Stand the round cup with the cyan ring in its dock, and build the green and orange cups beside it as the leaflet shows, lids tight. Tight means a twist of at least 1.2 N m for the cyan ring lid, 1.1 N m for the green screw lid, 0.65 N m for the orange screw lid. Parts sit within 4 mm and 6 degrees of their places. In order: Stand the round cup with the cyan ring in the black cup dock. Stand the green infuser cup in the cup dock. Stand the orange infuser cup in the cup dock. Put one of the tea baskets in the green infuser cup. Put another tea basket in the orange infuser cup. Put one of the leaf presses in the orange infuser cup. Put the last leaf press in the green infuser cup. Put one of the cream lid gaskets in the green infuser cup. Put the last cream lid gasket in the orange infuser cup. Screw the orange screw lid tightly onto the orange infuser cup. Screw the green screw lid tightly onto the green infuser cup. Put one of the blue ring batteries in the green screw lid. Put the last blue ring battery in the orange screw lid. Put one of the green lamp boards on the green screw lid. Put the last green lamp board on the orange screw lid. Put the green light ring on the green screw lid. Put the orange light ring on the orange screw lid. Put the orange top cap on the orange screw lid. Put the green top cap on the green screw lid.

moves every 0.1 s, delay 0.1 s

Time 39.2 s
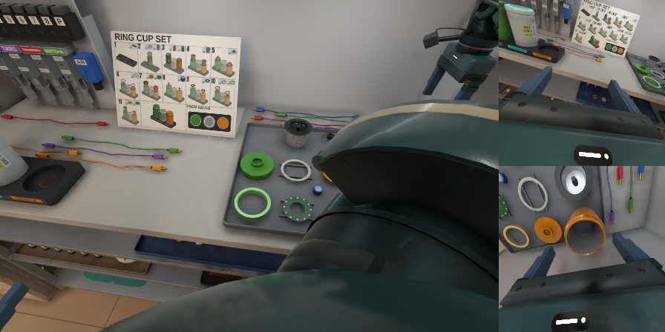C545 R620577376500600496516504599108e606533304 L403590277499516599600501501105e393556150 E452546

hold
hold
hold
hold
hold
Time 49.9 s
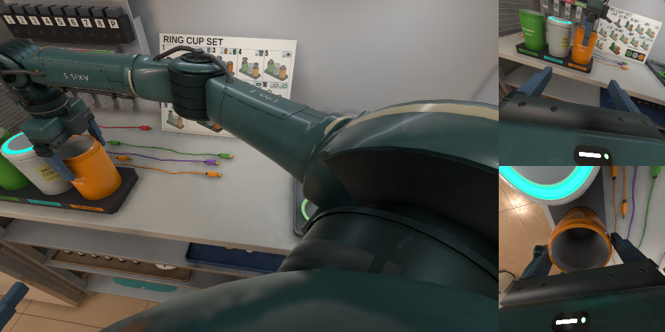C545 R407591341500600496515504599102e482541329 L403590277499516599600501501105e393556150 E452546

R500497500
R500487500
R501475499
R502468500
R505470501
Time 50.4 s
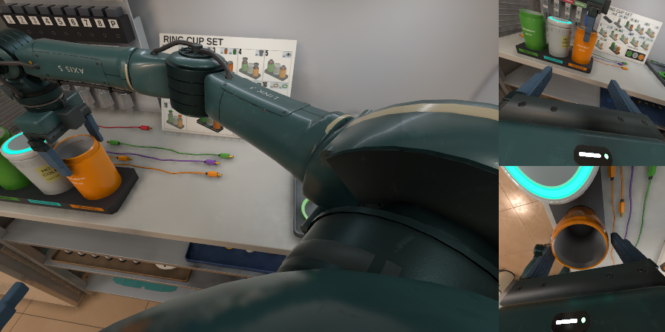C545 R407585341501600496515504599102e482538329 L403590277499516599600501501105e393556150 E452546

R518477504
R534486505500500500496
R552494508
R562499510
R566502511
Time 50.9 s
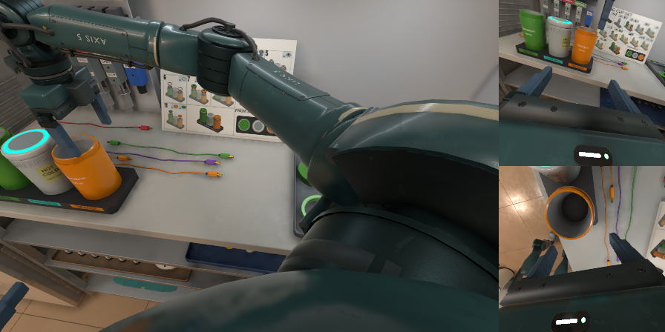C545 R420575343500600497515503599098e495535339 L403590277499516599600501501105e393556150 E452546

R566503510
R567506510
R566508510
R566508510
R565508511
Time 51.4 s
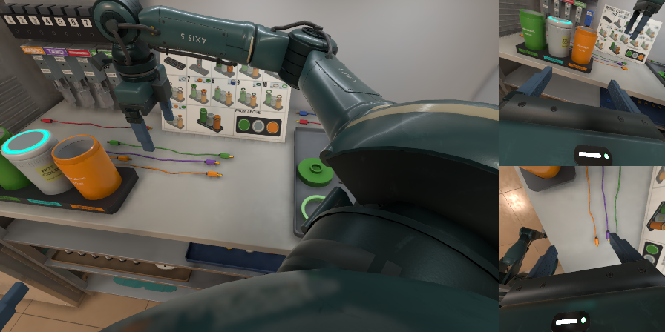C545 R454577348500600497515503599098e529539350 L403590277499516599600501501105e393556150 E452546

R566508510
R566509508
R566509509
R566510511
R566509511
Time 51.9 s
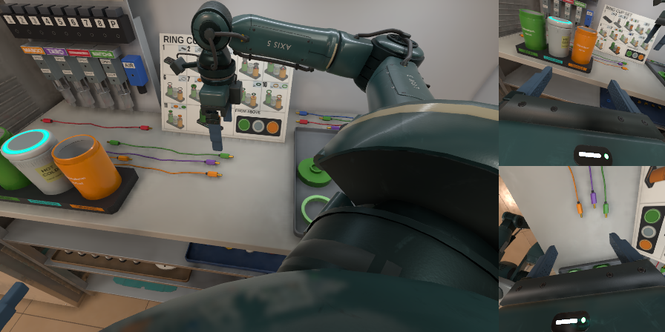C545 R492582353500600497515503599098e570540342 L403590277499516599600501501105e393556150 E452546

R567508510
R567508510
R565508510
R564507510500501499500e538492460
R563505510e532493460
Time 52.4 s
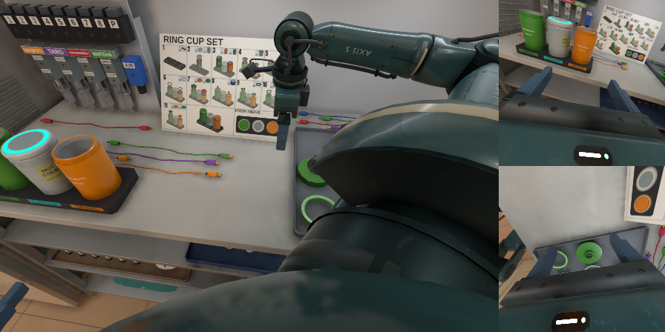C545 R523586358500600497515503599098e592536326 L403590277499516599600501501105e393556150 E452546

R564505510e527495461
R565506510
R565505510500500500500
R566505510
R567504509e511498474
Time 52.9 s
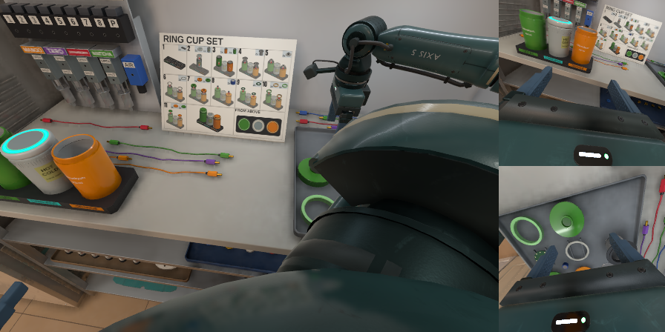C545 R557588363500600496516504599098e606532306 L403589277499516599600501501105e393556150 E452546

R567504509e509501477
R567505509e506500483
R567506509e503500491
R567505509e502502495
R566505510e500505502
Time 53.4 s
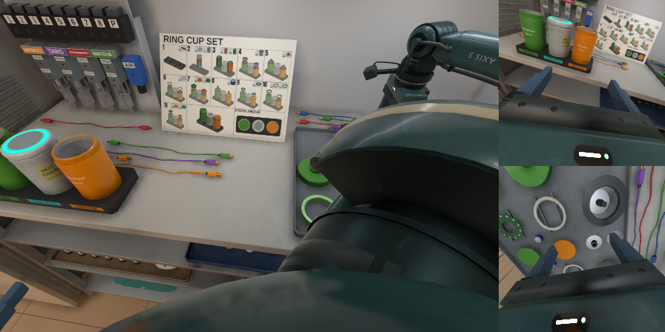C545 R595591368500600496516504599098e610532295 L403589277499516599600501501105e393556150 E452546

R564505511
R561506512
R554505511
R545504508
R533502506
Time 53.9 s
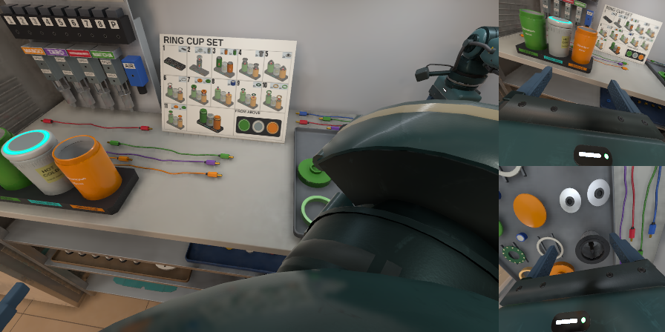C545 R625594372500600496516504599098e608534301 L403590277499516599600501501105e393557150 E452546

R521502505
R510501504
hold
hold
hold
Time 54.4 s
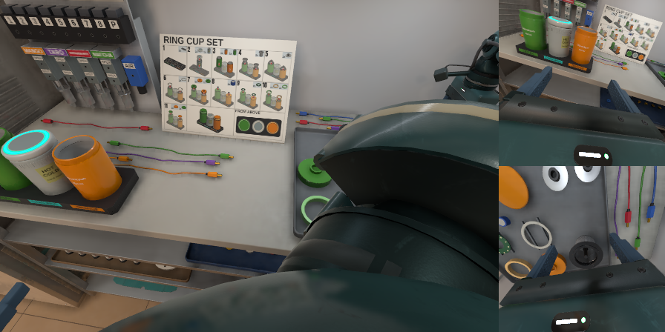C545 R635595374500600496516504599098e605535307 L403590277499516599600501501105e393557150 E452546

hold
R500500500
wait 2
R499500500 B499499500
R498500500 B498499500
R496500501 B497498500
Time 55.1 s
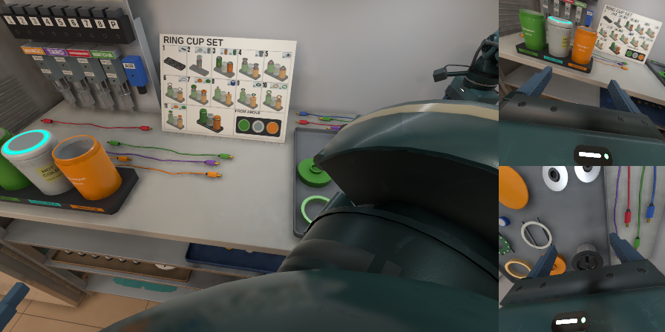C545 R635595374501600496516503599098e605535307 L403590277499516599600501501105e393557150 E452546

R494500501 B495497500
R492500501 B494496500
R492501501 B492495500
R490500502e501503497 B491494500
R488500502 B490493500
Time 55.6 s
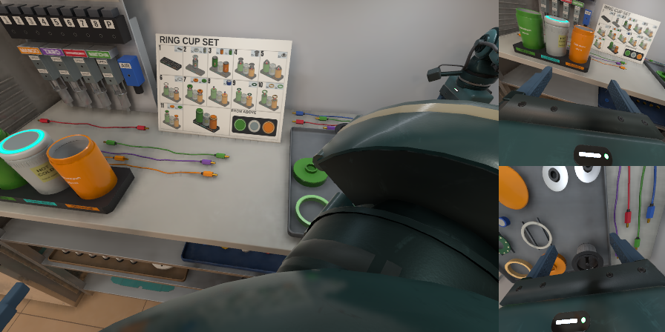C545 R631595375501600497516503599098e606535306 L403590277499516599600501501105e393557150 E452546

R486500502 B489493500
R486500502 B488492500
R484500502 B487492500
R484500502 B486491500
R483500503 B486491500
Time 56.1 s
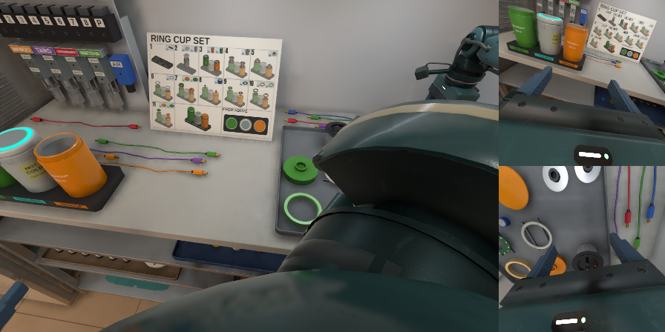C545 R624594376501600497516503599098e606534305 L403589277499516599600501501105e392556150 E452546

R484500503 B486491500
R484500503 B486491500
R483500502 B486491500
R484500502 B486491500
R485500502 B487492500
